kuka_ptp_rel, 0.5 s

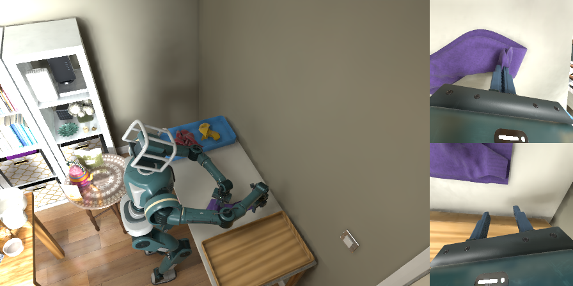R joints 83 25 -91 52 -94 83 -82, 612 -227 847, 1 -2 -100, 94 34 0, 51. L joints 73 -8 -88 67 -101 96 -54, 407 -99 823, -14 11 -98, -76 62 18, 3. Torso joints 356. Base. Camera -39 -993 2451, 28 62 -73, 93 -36 4

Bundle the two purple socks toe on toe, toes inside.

R: PTP_REL {A1 -0.37, A2 -1.12, A3 0.95, A4 -4.49, A5 0.93, A6 0.15, A7 11.27}
R: GRIP(46.0)
L: PTP_REL {A1 -1.45, A2 -5.76, A3 -1.46, A4 -12.90, A5 0.20, A6 -0.76, A7 -5.46}
L: GRIP(2.7)
